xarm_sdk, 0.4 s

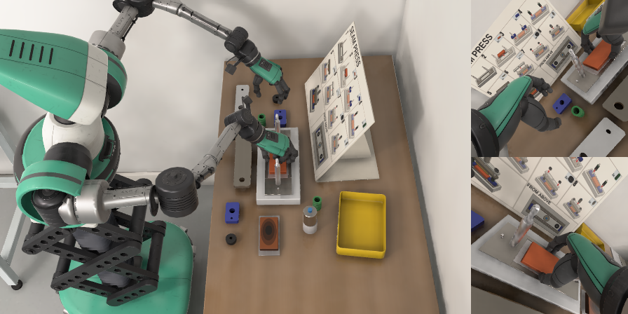R 585 113 850, 1 0 -100, 100 0 1, 48, tips 15 14 124, 24 77 126, 6 77 126, -10 43 56, -22 42 51. L 559 319 909, 0 -2 -100, -95 32 0, 59, tips 15 -10 124, 24 -84 126, 7 -84 126, -10 -41 66, -21 -39 59. Base. Camera 627 -962 2227, -10 61 -78, 99 5 -9
right.set_servo_cartesian([584.7, 113.2, 850.2, 179.6, 0.1, 89.9])
right.set_gripper_position(422)
right.move_thumb(15.3, 14.4, 124.4)
right.move_index(24.1, 76.9, 125.6)
right.move_middle(6.3, 77.1, 125.6)
right.move_ring(-10.5, 42.9, 55.9)
right.move_little(-22.0, 41.6, 50.8)
left.set_servo_cartesian([558.9, 318.9, 908.9, -180.0, -1.0, -108.6])
left.set_gripper_position(525)
left.move_thumb(15.1, -9.8, 124.5)
left.move_index(23.7, -84.0, 125.8)
left.move_middle(6.5, -84.3, 125.6)
left.move_ring(-9.9, -40.7, 65.9)
left.move_little(-21.0, -39.3, 59.3)
base.move(0.0, 0.0, 0.0)

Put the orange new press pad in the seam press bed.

right.set_servo_cartesian([583.6, 111.6, 855.4, 179.6, 0.1, 89.7])
right.set_gripper_position(473)
right.move_thumb(15.2, 10.8, 124.5)
right.move_index(24.0, 79.3, 125.7)
right.move_middle(6.3, 79.5, 125.7)
right.move_ring(-10.7, 43.2, 55.7)
right.move_little(-21.6, 41.5, 50.8)
left.set_servo_cartesian([585.4, 331.6, 851.1, -179.6, -5.8, -94.0])
left.set_gripper_position(539)
left.move_thumb(15.1, -8.9, 124.5)
left.move_index(23.6, -84.6, 125.7)
left.move_middle(6.5, -85.1, 125.7)
left.move_little(-21.6, -39.3, 59.5)
base.move(0.0, -0.1, 0.0)
